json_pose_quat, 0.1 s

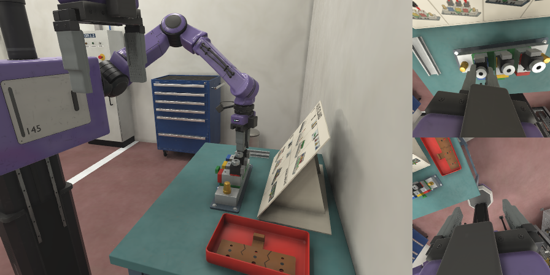R 479 -105 424, 0 0 -100, 0 -100 0, 94. L 498 419 125, 0 0 -100, -13 -99 0, 25. Base. Camera 773 -366 468, -44 82 -35, 88 47 -2
{"right": {"position": [0.479, -0.105, 0.424], "rotation": [0.000, -1.000, 0.001, 0.000], "gripper": 0.094}, "left": {"position": [0.498, 0.419, 0.125], "rotation": [0.002, -0.998, 0.068, -0.001], "gripper": 0.025}, "base": [0.000, 0.000, 0.000]}

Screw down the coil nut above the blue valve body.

{"right": {"position": [0.478, -0.105, 0.424], "rotation": [0.000, -1.000, 0.001, -0.001]}, "left": {"position": [0.495, 0.419, 0.124], "rotation": [-0.002, -0.930, 0.368, 0.000], "gripper": 0.019}}
